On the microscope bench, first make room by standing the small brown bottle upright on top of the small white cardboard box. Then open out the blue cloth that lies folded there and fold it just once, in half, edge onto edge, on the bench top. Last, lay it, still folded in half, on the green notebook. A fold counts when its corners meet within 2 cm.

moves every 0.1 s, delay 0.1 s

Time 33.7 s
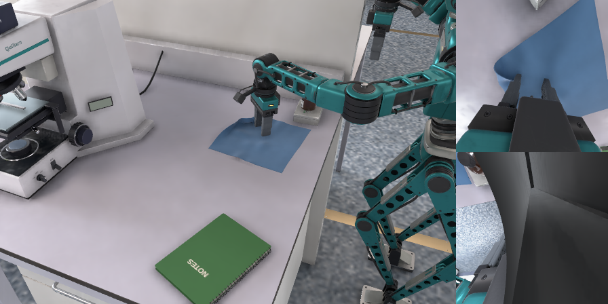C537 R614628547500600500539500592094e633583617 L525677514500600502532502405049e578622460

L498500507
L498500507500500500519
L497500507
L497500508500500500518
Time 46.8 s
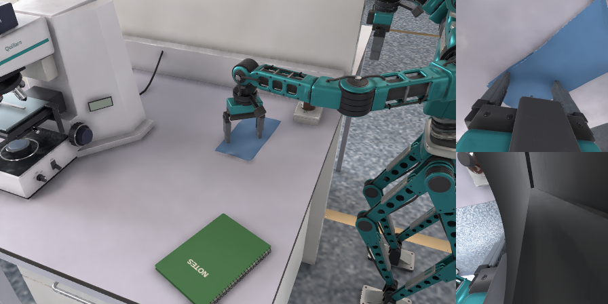C537 R614628547500600500539500592094e633582617 L509676502498600499597502526093e576621468

L495500499
L497498499
L499487500
L500476501500499500496
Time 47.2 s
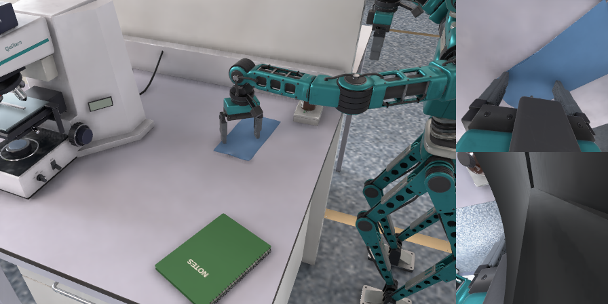C537 R614628547500600500539500592094e633582617 L508675501498600499597502526094e575621470

L504474505500495500500
Re501500500 L508478510500491500490e501488496
L512486514500487500500e500491496
L514494517500484500493e501498496
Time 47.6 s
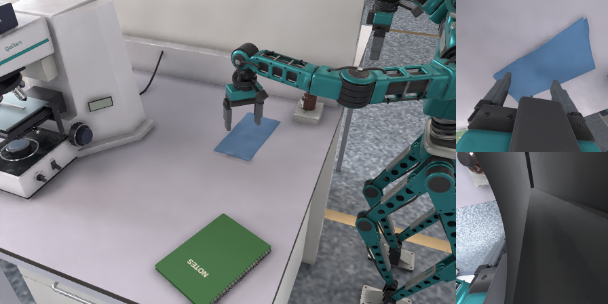C537 R614628547500600500539500592094e633582617 L510665504498600499594503535084e575616469

L515498519501483499500e501500498
L515499519501483499494
L515497519500483499500
L515497519501483499493
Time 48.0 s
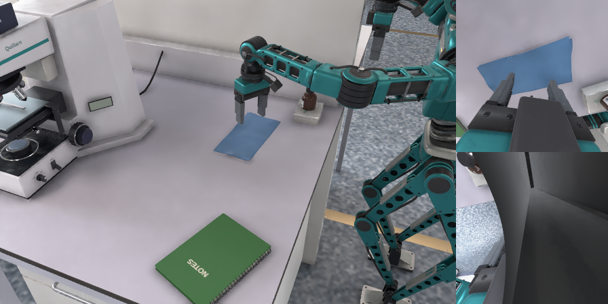C537 R614628547500600500539500592094e633583617 L517664512498600499582502558071e576616468

L514498519501483500500
L514498518500483500494
L515498519500483499500
L515498518501484499497
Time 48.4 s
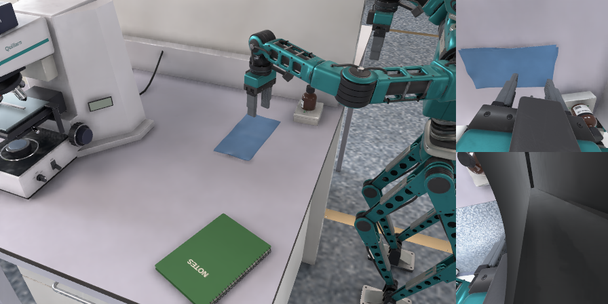C537 R614628547500600500539500592094e633583617 L523663520499600499564501577057e576616469

L512498515501487499500
L508499510500490499500
L504500506500495500500
hold
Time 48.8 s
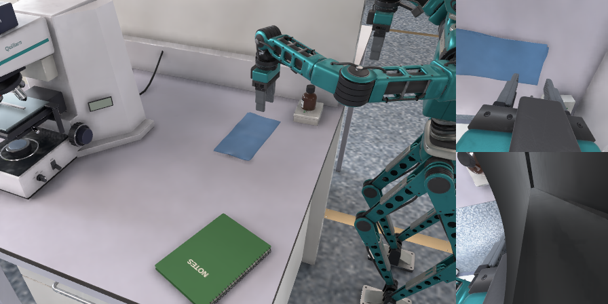C537 R614628547500600500539500592094e633583617 L528662526500600499549500587054e575616471

L500500500
hold
L500502500
L498511502499500500500
L497520504
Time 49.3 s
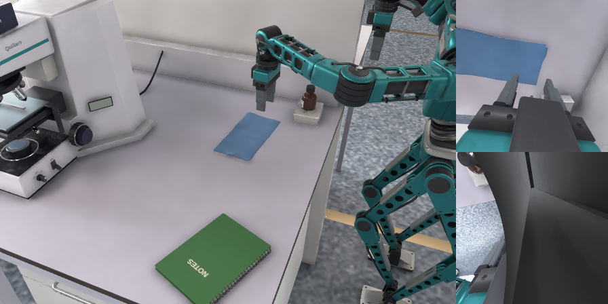C537 R614628547500600500539500592094e633583617 L528662526500600500549500587054e575616471

L497523505499500501500
L497520503499500501500
L498516502
L499513501
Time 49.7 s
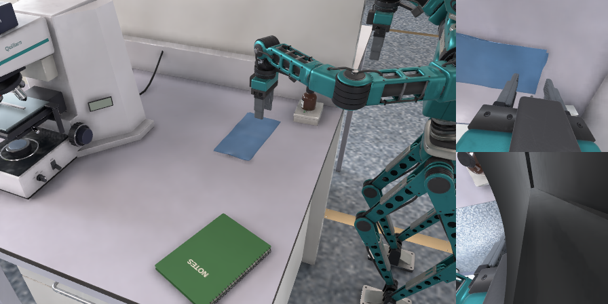C537 R614628547500600500539500592094e633583617 L527671528499600498549502587054e575620473

L500512500
L500510499
L500506500
hold
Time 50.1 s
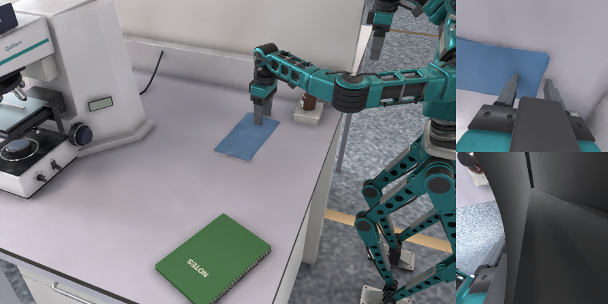C537 R614628547500600500539500592094e633583617 L527677528499600498549502587054e575622473

hold
L500501500500500500460
L500501500500500500460
L500501500500500500460
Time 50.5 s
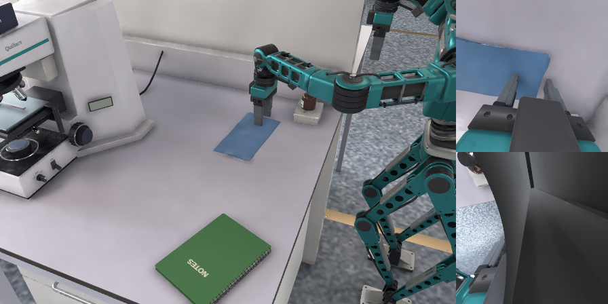C537 R614628547500600500539500592094e633583617 L526677528499600498549503587053e575622473

L500501500500500500460
L500501500500500500490
L500501500500500500490
L501501500500500500490
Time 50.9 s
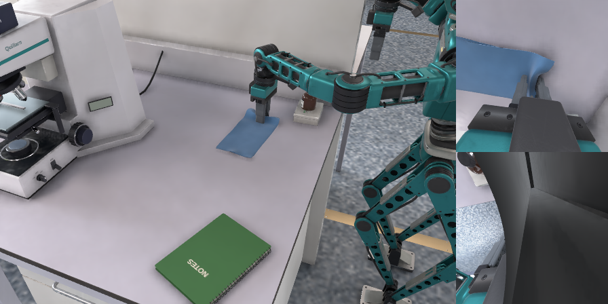C537 R614628547500600500539500592094e633583617 L526677528498600497549503587022e575622473

L500501500500500499490
L500501500500500499491
L500501501500500500493
L500501500500500500492
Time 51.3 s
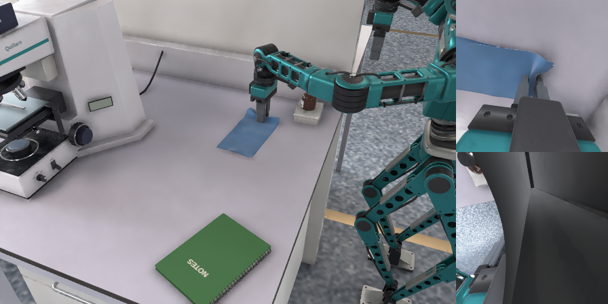C537 R614628547500600500539500592094e633583617 L527677528499600497549503587017e575622474

L500501500500500500493
L500501500500500500495
L500501500501500500495
hold
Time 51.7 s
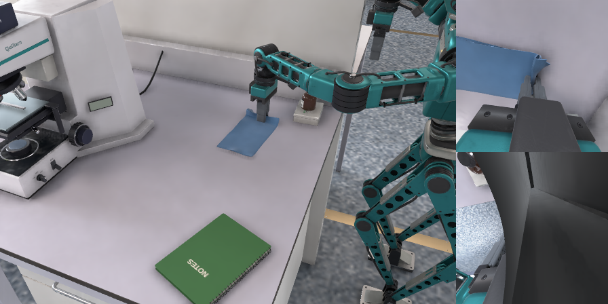C537 R614628547500600500539500592094e633583617 L527677528498600497549503587008e575622474

hold
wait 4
L499494497499500500500
L497485494
L494474490498500501500
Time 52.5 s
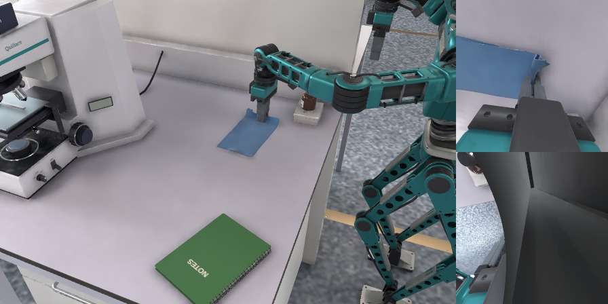C537 R614628547500600500539500592094e633583617 L526676528499600497549503587008e575622473

L493465487497500501500e501482498
L491457484497500502500e501476498
L490452482497500502500
L490450482497500502500
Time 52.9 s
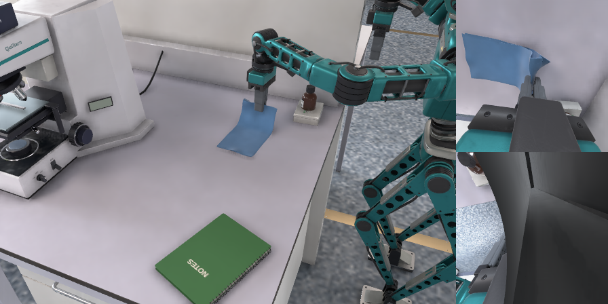C537 R614628547500600500539500592094e633583617 L523661522496600494549507587008e575615472

L490450482496500502500
L490451481496501502500
L490452479496501502500
L490456472495500502500
